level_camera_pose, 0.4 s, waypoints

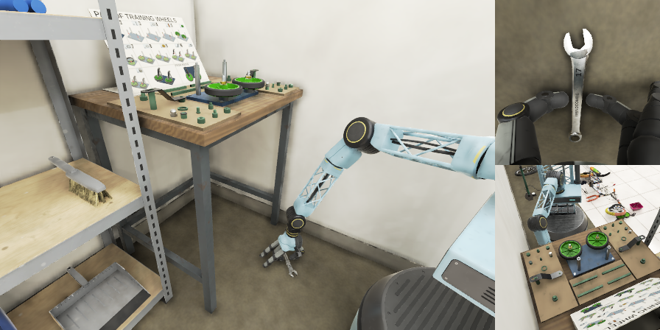R 236 1007 830, -4 100 -1, -98 -4 -20, 28, tips 0 -27 158, 30 124 157, 0 24 160, -30 125 157. Base. Camera 1012, 2 49 87, 100 -3 0
R559752457496600499402496480028t500500500i500500500m500500500r500500500 B500500500

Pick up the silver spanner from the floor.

R559752457496600499402496480017t500506500m500495500
